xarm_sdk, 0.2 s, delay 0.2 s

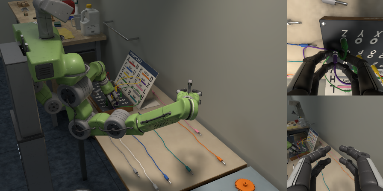R 549 -351 362, 59 76 -28, 79 -61 0, 21, tips 18 -18 147, 18 19 146, -18 18 147, -18 -19 146. L 401 191 83, 38 1 -93, 0 100 1, 13, tips 18 15 147, 18 -14 147, -18 -9 146, -18 10 146. Base. Camera -196 -1360 1051, 40 78 -49, 89 -45 1
right.set_servo_cartesian([549.3, -351.1, 362.2, 179.9, -73.6, 52.2])
right.set_gripper_position(140)
right.move_thumb(18.4, -18.2, 146.6)
right.move_index(18.4, 18.6, 146.2)
right.move_middle(-18.4, 18.5, 146.7)
right.move_ring(-18.4, -18.9, 146.5)
left.set_servo_cartesian([400.8, 191.1, 83.3, 179.6, 22.2, 180.0])
left.set_gripper_position(85)
left.move_thumb(18.3, 14.6, 146.7)
left.move_index(18.4, -14.0, 146.7)
left.move_middle(-18.4, -8.5, 146.2)
left.move_ring(-18.4, 9.6, 146.3)
base.move(0.0, 0.0, 0.0)

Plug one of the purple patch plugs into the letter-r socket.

right.set_servo_cartesian([548.4, -351.3, 362.5, 179.8, -73.6, 52.2])
right.set_gripper_position(141)
right.move_middle(-18.4, 19.1, 146.9)
right.move_ring(-18.4, -19.7, 146.5)
left.set_servo_cartesian([400.8, 190.9, 85.4, 179.6, 22.2, 180.0])
left.set_gripper_position(103)
left.move_thumb(18.4, 16.8, 146.8)
left.move_index(18.4, -16.1, 146.7)
left.move_middle(-18.4, -10.5, 144.7)
left.move_ring(-18.4, 11.8, 145.3)
base.move(-0.1, -0.1, 0.0)
